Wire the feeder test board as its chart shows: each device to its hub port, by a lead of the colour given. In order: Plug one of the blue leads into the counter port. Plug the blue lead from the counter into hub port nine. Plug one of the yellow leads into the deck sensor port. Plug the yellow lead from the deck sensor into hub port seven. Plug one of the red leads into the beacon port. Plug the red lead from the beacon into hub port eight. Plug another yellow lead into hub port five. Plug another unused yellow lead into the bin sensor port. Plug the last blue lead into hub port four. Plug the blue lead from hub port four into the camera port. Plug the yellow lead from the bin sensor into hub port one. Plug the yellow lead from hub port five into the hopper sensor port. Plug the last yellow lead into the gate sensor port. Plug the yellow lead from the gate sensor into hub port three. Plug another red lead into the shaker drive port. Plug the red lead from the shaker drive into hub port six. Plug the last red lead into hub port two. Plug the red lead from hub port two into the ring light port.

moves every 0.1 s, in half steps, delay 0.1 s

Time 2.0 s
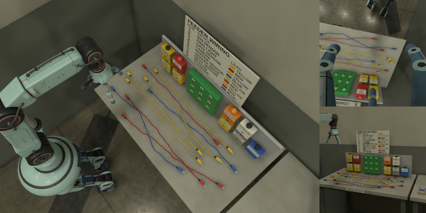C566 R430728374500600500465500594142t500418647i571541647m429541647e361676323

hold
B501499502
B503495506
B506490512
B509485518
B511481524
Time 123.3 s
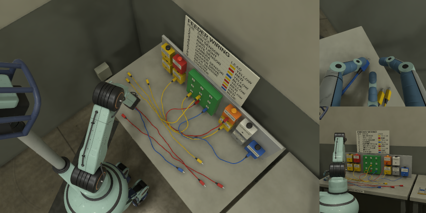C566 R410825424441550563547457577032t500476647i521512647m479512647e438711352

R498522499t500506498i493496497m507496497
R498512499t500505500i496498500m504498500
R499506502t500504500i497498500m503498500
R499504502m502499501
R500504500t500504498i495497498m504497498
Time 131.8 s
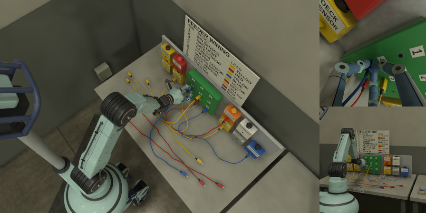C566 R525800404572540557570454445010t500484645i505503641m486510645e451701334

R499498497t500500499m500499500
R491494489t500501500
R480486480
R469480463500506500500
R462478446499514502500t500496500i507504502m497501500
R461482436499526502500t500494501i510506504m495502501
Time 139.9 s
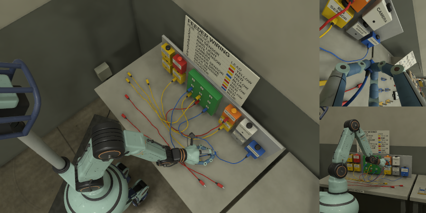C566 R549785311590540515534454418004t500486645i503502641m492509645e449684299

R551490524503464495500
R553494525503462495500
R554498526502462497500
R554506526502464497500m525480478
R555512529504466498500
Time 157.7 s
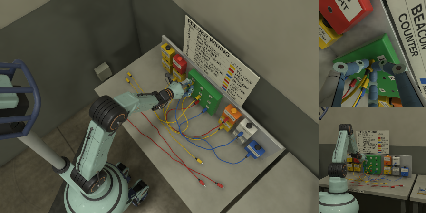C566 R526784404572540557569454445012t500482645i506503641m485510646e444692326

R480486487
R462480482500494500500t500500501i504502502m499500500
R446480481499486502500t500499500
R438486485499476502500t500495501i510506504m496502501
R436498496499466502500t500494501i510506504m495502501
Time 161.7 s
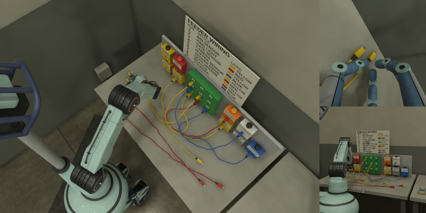C566 R441825441445550567551457574014t500483644i512507643m488507644e451723354

R482514519
R474504528
R475504531
R481504526t500503500i498498500m502499500
R488504514t500505499i494496498m506496498
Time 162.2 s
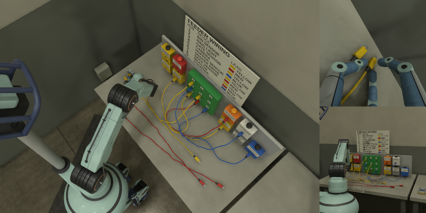C566 R436829448445550567551457574025t500479646i518511646m482511646e448728358

R497504505t500512495i485491492m515491492
Rt500519490i476486484m524485484
R500502500t500514493i485491491m517489489
R500502500t500515492i488493493m518487488
Rt500514493i490495494m516488489
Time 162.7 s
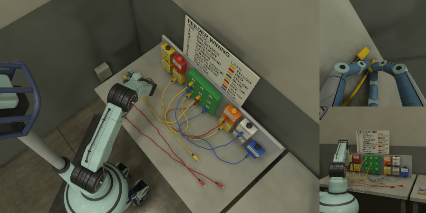C566 R435829449445550567551457574007t500486645i505503640m490509644e447729359

Rt500517491i487492491m520485486
R500498500t500519489i484490488m524483482
R500494500t500522487i482489485m526482479
R500482500t500520489i484490488m524483482
R501468503t500515492i490494493m519486487
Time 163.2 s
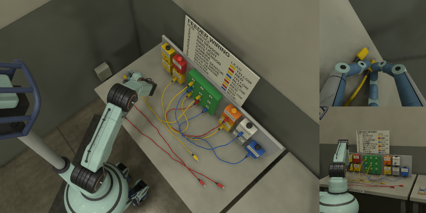C566 R435828449445550567551457574005t500487644i504503640m490509644e447728359

R501456503
R500452500
R498456499
R498466499
R500482500
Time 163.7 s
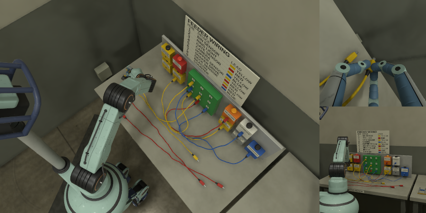C566 R435817449445550567551457574005t500486645i504503640m489509645e446721355

hold
hold
hold
R493490493
R489474483
R497452476
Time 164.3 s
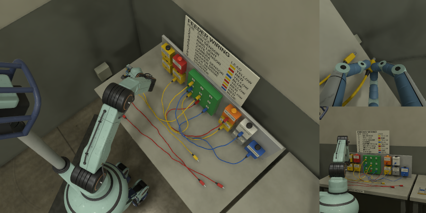C566 R434815448445550567551457574005t500486645i504503640m489509645e445718354

R512434472500502500500
R525434476500512500500
R531442482502522501500
R528454490503530502500
R526462493503536502500
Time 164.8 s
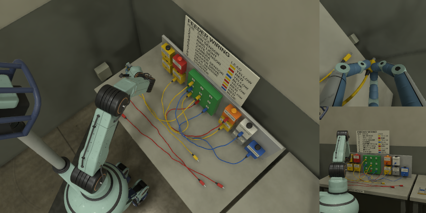C566 R438800442451549572558456569005t500486645i504503640m490509645e442705344

R524470492502536501500
R527472492502538501500
R528474490504538501500
R528474490504536501500t500516491i488493491m520485485
R530476491503536499500t500515492i490494493m518486487
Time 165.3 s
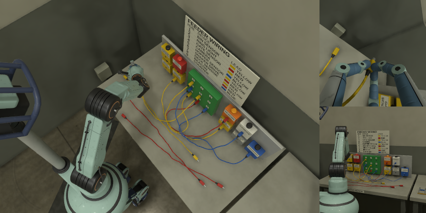C566 R446791441478546586578456544005t500486645i504503640m490509645e437695336

R529478493503538499500t500516491i489493491m520485485
R532478492504538501500
R529480493504536501500t500519490i486492489m522483483
R530484494503538499500t500521488i483490487m525481480
R531486497504538498500t500522486i482490485m526481478
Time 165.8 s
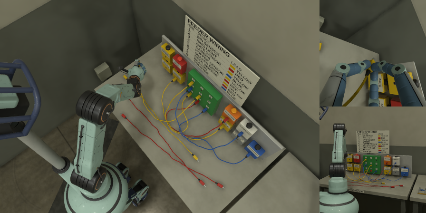C566 R456785438507543590588455514005t500487645i504502640m490509645e432690331

R533490498504538498500
R533492500503538499500
R534494503503538499500
R531496504504538498500
R532500507502536497500
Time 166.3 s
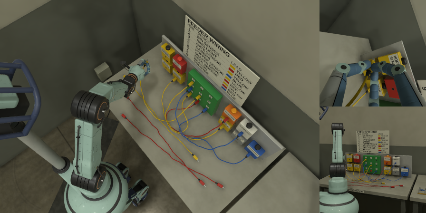C566 R465782438538541583588455482004t500487644i503503640m491510645e428690332

R534504510502536497500
R532508514502536497500t500521487m525479478
R532510517502538497500
R536514519502532497500
R541518522502526497500
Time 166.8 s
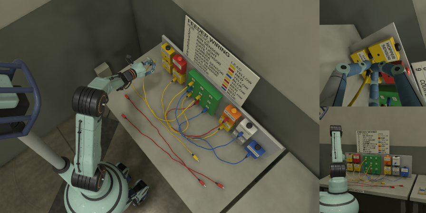C566 R474784440564538567576454454004t500487644i503502640m491510645e425695340

R536518522501516498500
R527516518
R515508510t500519489i485491488m522480481
Rt500514493i491494493m516483487
hold
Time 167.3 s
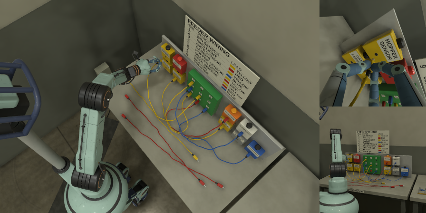C566 R483788444572537559569453445004t500487644i503502640m491510645e427702348

hold
Rt500515491
R504500505504502498500
R511502512506506494500
R513502516506506492500
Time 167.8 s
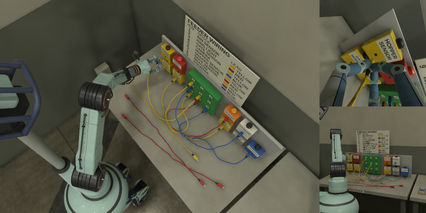C566 R483787445573536559568453444005t500486645i503502640m490509645e427703348

R511502512503504495500
R507500507
R508500506
R509500508
R511500509
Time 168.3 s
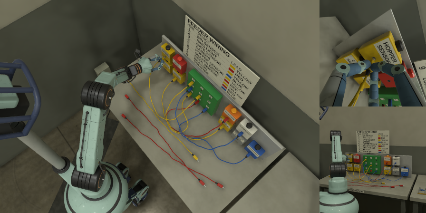C566 R486788448576532557565453440004t500486645i503502640m490509645e428706351

R512500510t500517491i489495493m517482486
R512502510t500519489i487493490m520480483
R514502512t500521487i485492488m523479480
R516502513t500522486i484491487m525478478
hold
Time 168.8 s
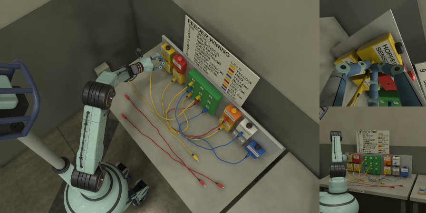C566 R488787449576532557565453441004t500487645i502502640m490509645e429707352

R509502508
R506502506
R502502501
R498502499
R495500497
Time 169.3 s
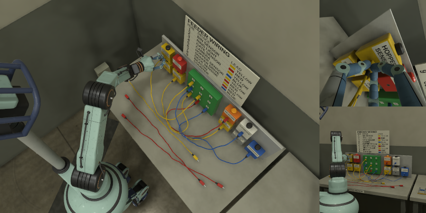C566 R488787450576532557565453441004t500487644i502502640m490509645e429707352

R495500497
Rt500520489i487493490m522479481
Rt500522487i484491487m524478478
hold
Rt500522486
Rt500513493i491495493m515488489
Rt500501499i499500499m502499499
Rt500498500i502501500m498501500
Rt500497500i503502500m497501500
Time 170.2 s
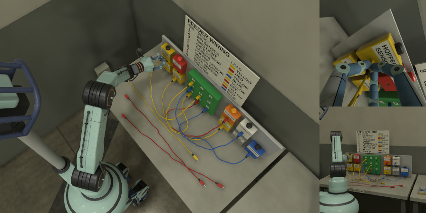C566 R488787449576532557565453440005t500486645i502502640m489510645e429707352

R497500498
hold
R495496497t500501500
R483488489t500501500
R472484481500494500500
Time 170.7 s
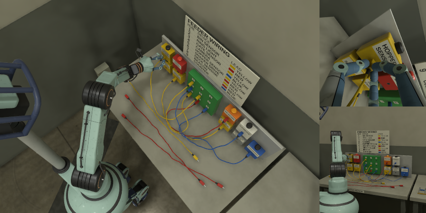C566 R487787449576532557565453441011t500483645i505504640m487511645e428706352

R462482475499484502500i502501501
R458486472498474503500t500494501i510505504m495501501
R458490472498466503500t500493501i512506505m494501501
R462496475495462504500t500494501i511506504m494501501
R462502477495462504500i507504503
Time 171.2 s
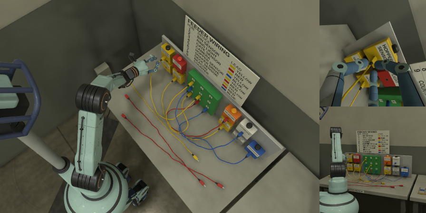C566 R477783443564533570575453454021t500479646i513508644m483512646e427697343

R462506477496462502500
R461510479496460502500i503501501
R462512482495460504500t500499500
R462516485493460503500i501501500
R464520488494460501500
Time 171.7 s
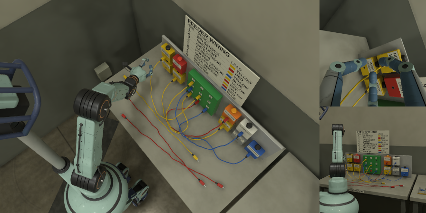C566 R466785437535538586587454484031t500477646i520511646m480512646e429691334

R465522491496460502500
R467524495496460502500
R469524496494460501500
R471524500494460501500
R472526503496460499500
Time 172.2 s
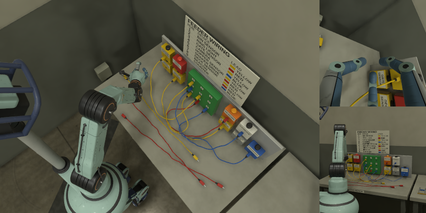C566 R455790435503542591587454518032t500476646i521512646m480512646e434692333

R473528504496462499500
R475528505496462499500
R477528506496460499500
R480530508496460499500
R481532511494462498500
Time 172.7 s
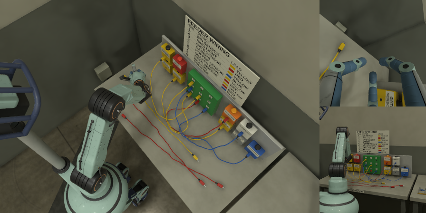C566 R447798436472546584574455549032t500476646i521512646m480512646e441699338

R481530514495462497500
R480530516497464498500
R481536518498470499500
R481538521498480499500
R483534518
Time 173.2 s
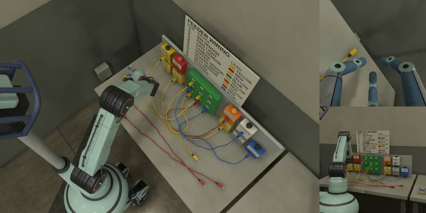C566 R441807440447549569553456573032t500476646i521512646m480512646e447710347

R486524510
R492510504
hold
hold
R490506501
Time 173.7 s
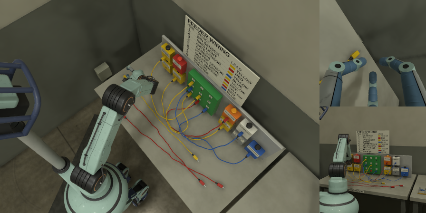C566 R438812442445550567550456575032t500476646i521512646m480512646e447715350

R476512501
R462526503
R458540506
R468552505
R479558503
